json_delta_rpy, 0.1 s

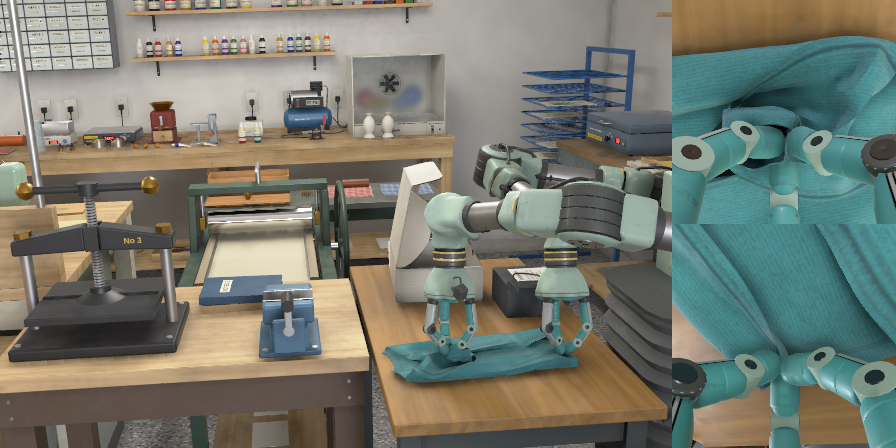R 360 44 24, 2 31 -95, -84 -50 -19, 0, tips 0 -10 143, 6 3 142, -5 4 141. L 576 45 38, 4 22 -97, 86 49 15, 2, tips 0 10 143, 8 -4 143, -7 -4 142. Base. Camera 848 1256 622, -6 -96 -27, -100 7 -3

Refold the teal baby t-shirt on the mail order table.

{"right": {"position": {"x": -1.2, "y": -3.1, "z": 0.1}, "rotation": {"roll": 0.5, "pitch": -0.2, "yaw": 0.0}, "grip": 0.07}, "left": {"position": {"x": 1.4, "y": -2.8, "z": 0.2}, "rotation": {"roll": 0.5, "pitch": -0.2, "yaw": 0.0}, "grip": 0.07}}
